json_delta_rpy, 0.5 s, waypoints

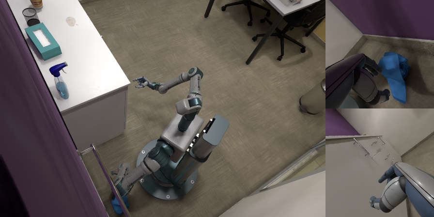R 574 -284 459, 55 83 -6, 83 -55 9, 23, tips 16 19 122, 15 76 123, 6 36 86, -9 31 79, -19 32 70. L 191 369 118, 1 0 -100, 69 -72 1, 49, tips 15 -16 122, 21 -79 123, 4 -80 123, -13 -80 119, -28 -81 107. Camera -8 662 2075, 15 -48 -87, -83 -54 15

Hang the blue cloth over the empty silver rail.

{"right": {"position": {"x": -0.1, "y": -0.1, "z": -0.2}, "thumb": {"thumb_x": -0.1, "thumb_y": 0.1, "thumb_z": 0.0}, "index": {"index_x": -0.1, "index_y": -0.1, "index_z": 0.0}, "middle": {"middle_x": -0.1, "middle_y": 0.1, "middle_z": 0.2}, "ring": {"ring_x": -0.3, "ring_y": 0.2, "ring_z": -1.1}, "little": {"little_x": 0.3, "little_y": 0.2, "little_z": 0.4}}, "left": {"position": {"x": 3.9, "y": -7.3, "z": -91.0}, "rotation": {"roll": -0.2, "pitch": 0.1, "yaw": -1.9}, "grip": 0.50, "thumb": {"thumb_x": 0.5, "thumb_y": -1.3, "thumb_z": -0.4}, "index": {"index_x": 0.0, "index_y": 0.9, "index_z": 0.0}, "middle": {"middle_x": 0.0, "middle_y": 2.2, "middle_z": 0.0}, "ring": {"ring_x": 0.0, "ring_y": 1.1, "ring_z": 0.0}, "little": {"little_x": -0.1, "little_y": 0.4, "little_z": -0.1}}}
